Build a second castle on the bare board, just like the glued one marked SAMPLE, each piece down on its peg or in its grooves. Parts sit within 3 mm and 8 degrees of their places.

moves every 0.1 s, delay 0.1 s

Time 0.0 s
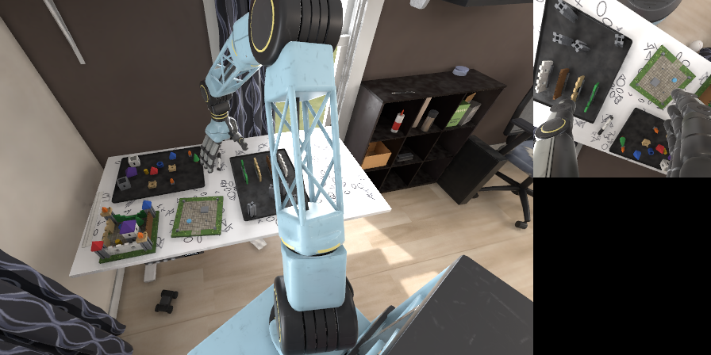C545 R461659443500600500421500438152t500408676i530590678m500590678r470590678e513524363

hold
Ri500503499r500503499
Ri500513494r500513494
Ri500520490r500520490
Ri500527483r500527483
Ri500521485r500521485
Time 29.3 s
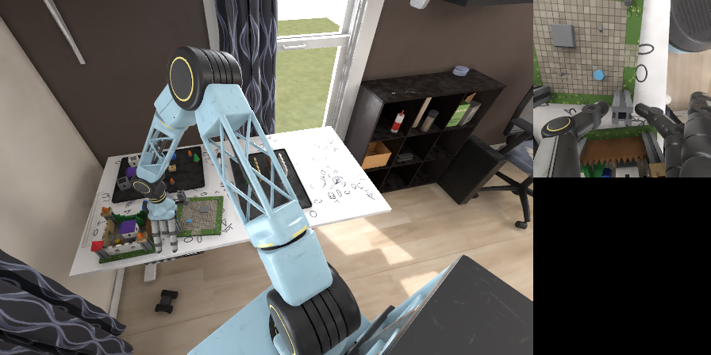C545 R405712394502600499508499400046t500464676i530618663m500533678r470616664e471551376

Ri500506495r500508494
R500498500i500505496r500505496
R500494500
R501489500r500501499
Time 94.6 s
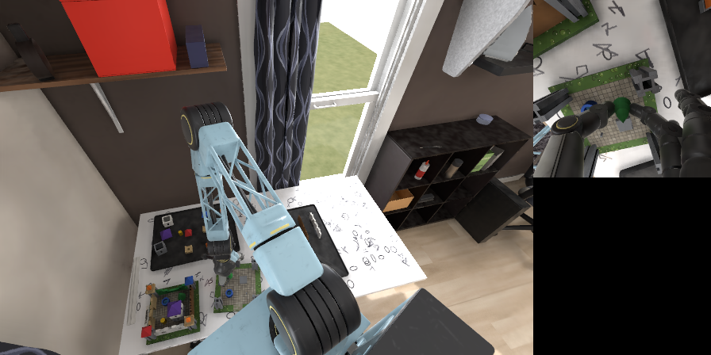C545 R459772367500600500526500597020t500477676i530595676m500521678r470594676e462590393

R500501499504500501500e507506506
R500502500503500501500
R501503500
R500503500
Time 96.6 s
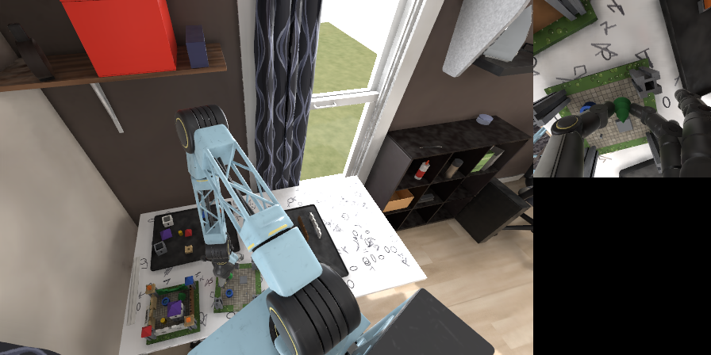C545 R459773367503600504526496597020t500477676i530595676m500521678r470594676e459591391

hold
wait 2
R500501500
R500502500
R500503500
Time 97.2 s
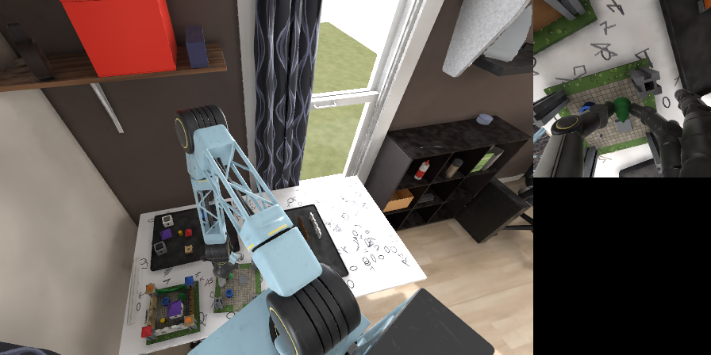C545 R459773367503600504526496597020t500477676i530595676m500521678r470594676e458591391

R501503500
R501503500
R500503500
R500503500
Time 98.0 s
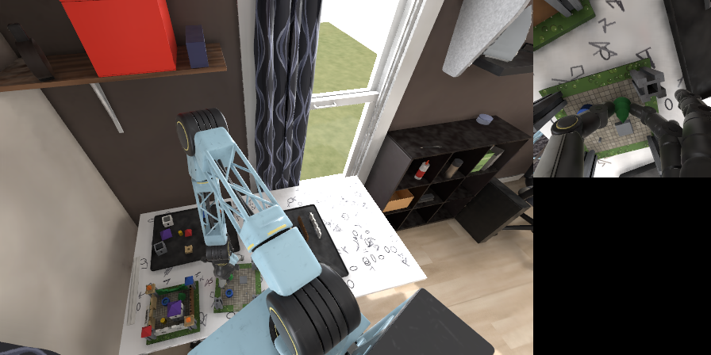C545 R459775367503600504526496597020t500477676i530595676m500521678r470594676e458594392

R500502500
R500502500
hold
R500502500
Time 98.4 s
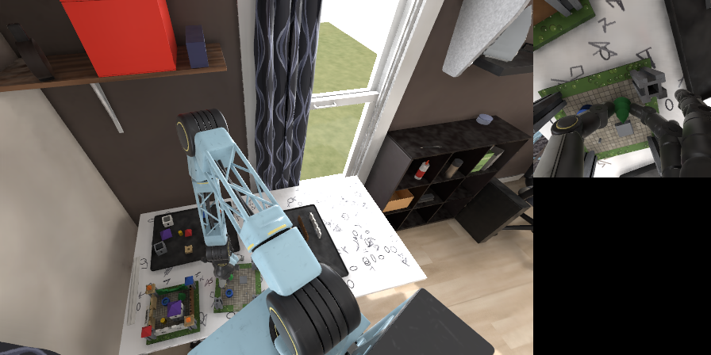C545 R459776367503600504526496597020t500477676i530595676m500521678r470594676e458594392

hold
R500500500
hold
hold
hold
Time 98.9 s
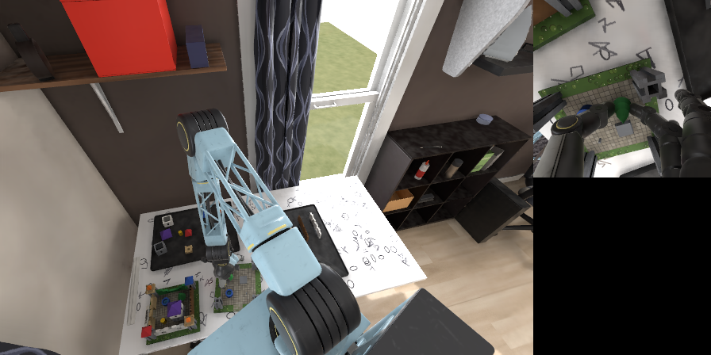C545 R459776367503600504526496597023t500476676i530595676m500522678r470594676e458594392

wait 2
Rt500507497m500488496
Rt500503499m500496499
Rt500499500m500501500
hold
Rt500499500
Rt500499500m500501500
Rt500497500i500504498m500503500r500504498
Rt500493500i500511494m500507500r500511495
Rt500488500i500517491m500510500r500519490
Rt500492500i500516490m500507500r500517490
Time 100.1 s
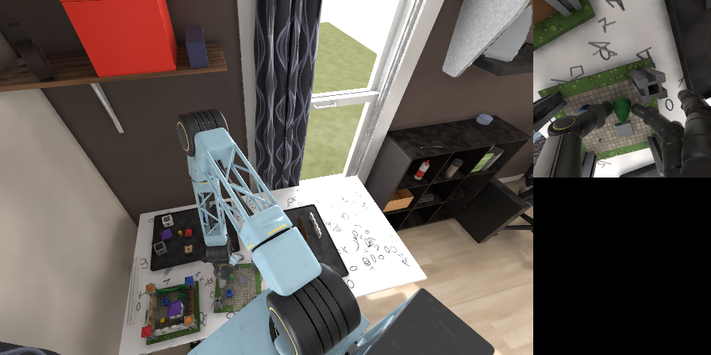C545 R459776367503600504526496597036t500469676i530606671m500529678r470605671e458595392

Rt500496500i500514490r500515490
Ri500510492r500512491
R500499500i500509492r500509493
R500496500i500506495
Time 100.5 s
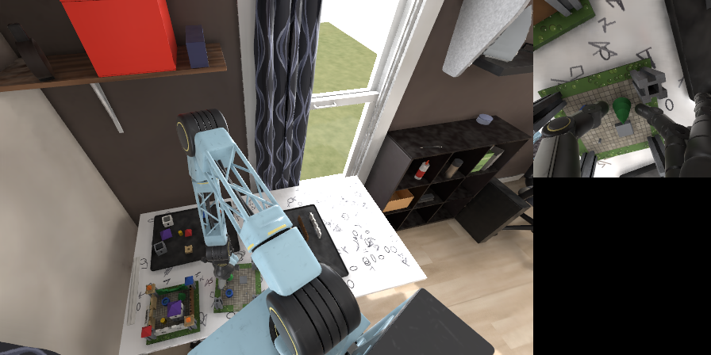C545 R459776367503600504526496597044t500465676i530620660m500532678r470622659e458594392

R500492500
R500486500r500501499
R501480500
R501476500
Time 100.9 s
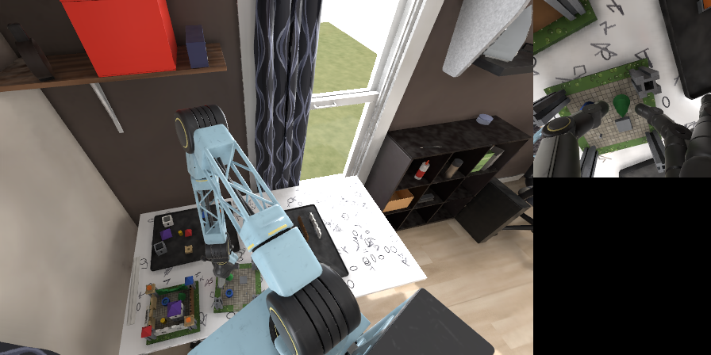C545 R459770367503600504526495597044t500465676i530624657m500532678r470624658e459588391

R500474501
R500477501
R500483500
R500491499
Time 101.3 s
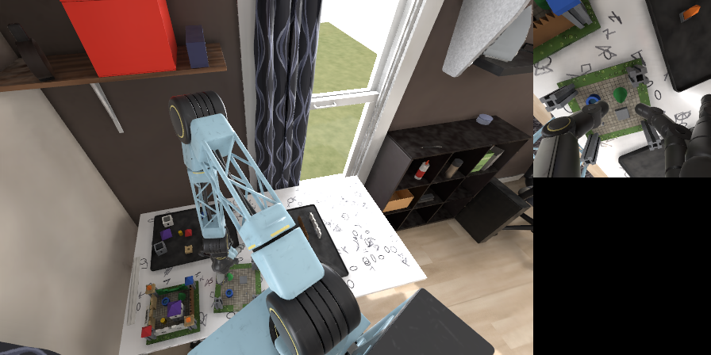C545 R459760367503600504526495597044t500465676i530624657m500532678r470624657e460578387

hold
hold
R496499503
R492497507
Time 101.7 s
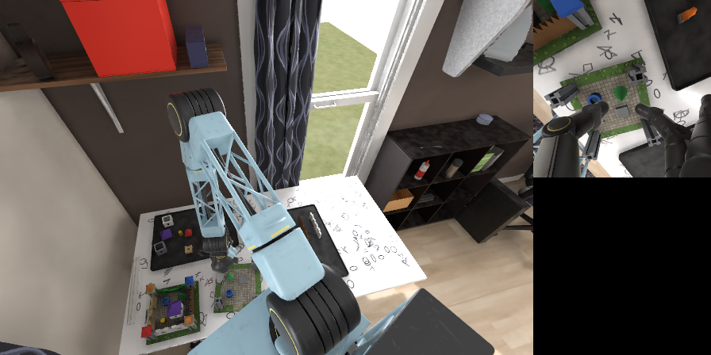C545 R459760368503600504526496597044t500465676i530624657m500532678r470624657e459577385

R487496512
R483496515
R478497520500499500500
R472498524500498500500
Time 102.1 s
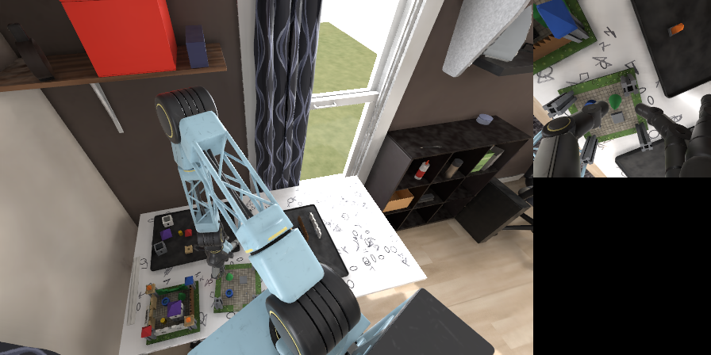C545 R451758374502600504525496597044t500465676i530624657m500532678r470624657e453574380

R468499527499497500500
R466501528499497500500
R465502530500497500500t500501500m500499500
R464502530500497500500m500498500
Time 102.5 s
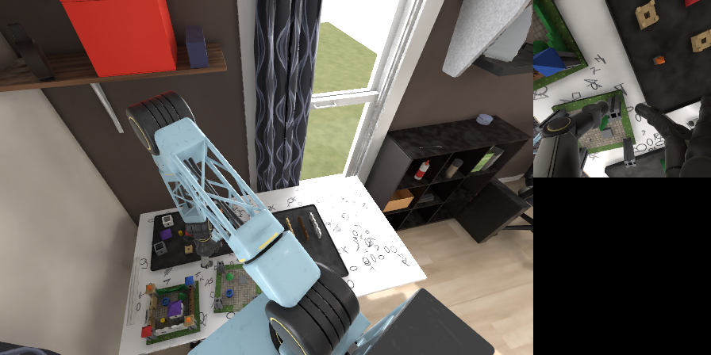C545 R437758386502600502521497598044t500465676i530624657m500532678r470624657e441575369

R464502530500497501500t500502500m500497500
R465502530500496501500t500505499i500496503m500493498r500496503
R465501530500496500500t500503500i500501499m500498500r500500499
R464501530500496500500i500501499m500498500r500501499
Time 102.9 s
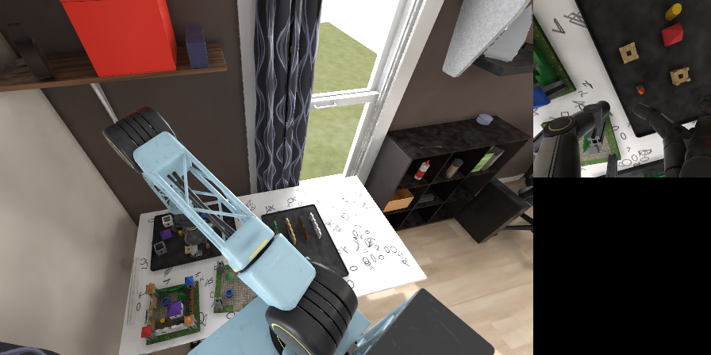C545 R421759399502600501516499599035t500469675i530622659m500527677r470622659e431581361

R464502529500496501500t500504499i500498502m500494499r500499502
R465502530500497501500t500499500i500501499m500501500r500502499
R465503529500497501500t500503499i500499500m500496499r500499501
R464503528500497501500t500500501i500502498m500503501r500501499
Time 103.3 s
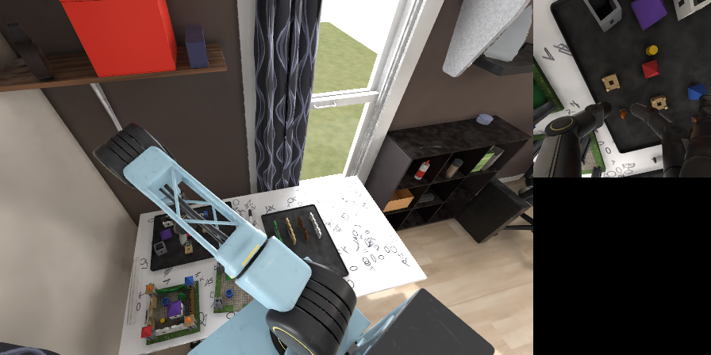C545 R406760412501600500511500599032t500470675i530623658m500526677r470624658e426590359

R464503528500497501500r500501499
R465504529500498501500
R469510525500498501500
R475516520
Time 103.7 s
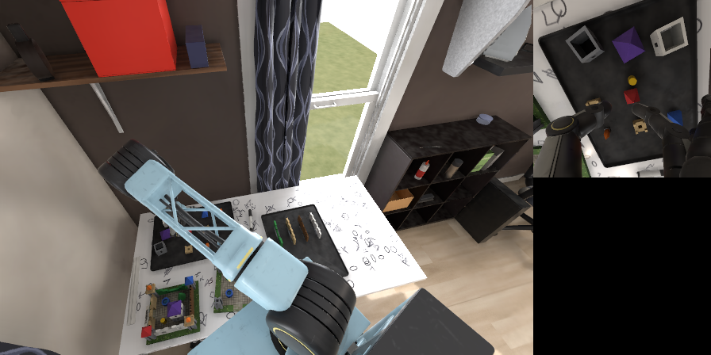C545 R391763424501600499507501600034t500470676i530624657m500527678r470624657e423603360

R485520513
R493521506e497524501
R498517502
R500511500
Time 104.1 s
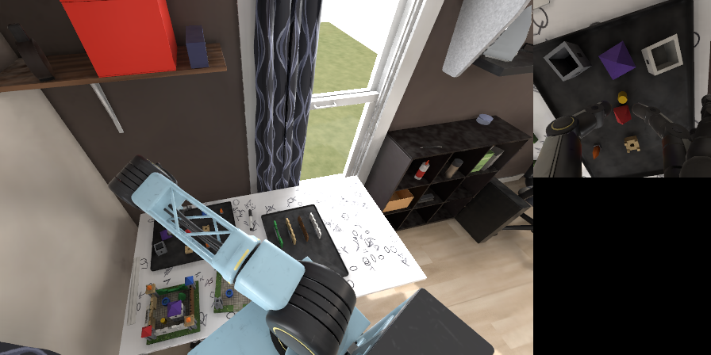C545 R386771427501600499507501600034t500470676i530624657m500527678r470625657e422614361

R501506501
hold
hold
hold
hold
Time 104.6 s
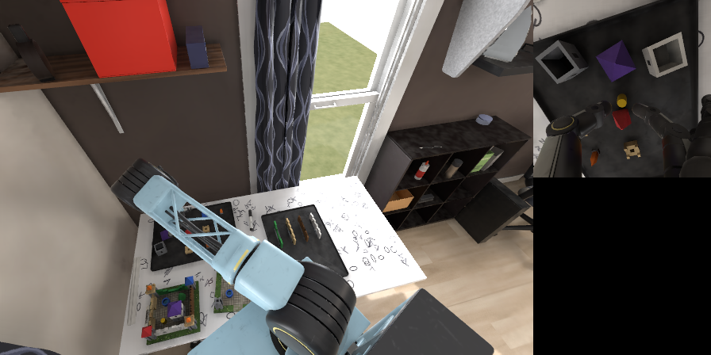C545 R386773427500600500507500600034t500470676i530624657m500527678r470625657e422615362

R501502500
R501505500t500501500
R501509501m500499500
R501512501
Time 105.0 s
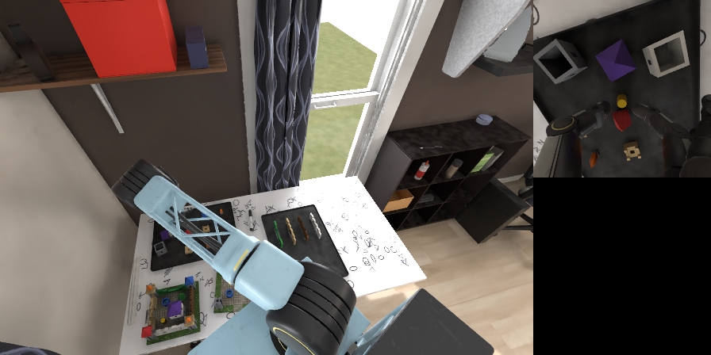C545 R387775428500600500507500600033t500471676i530624657m500527678r470625657e422617362

R501513500
R500511500
R500508500
R501506500
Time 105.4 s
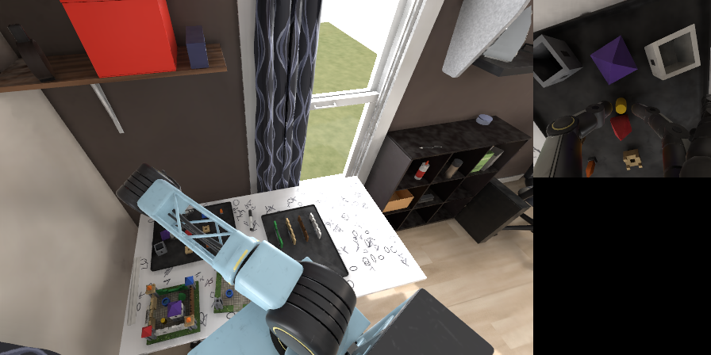C545 R387780428500600500507500600032t500471676i530624657m500527678r470625657e422622363

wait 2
Rt500502500m500499500
Rt500501500
Rt500504499i500498502m500495499r500498502
Rt500502500i500501500m500499500r500500499
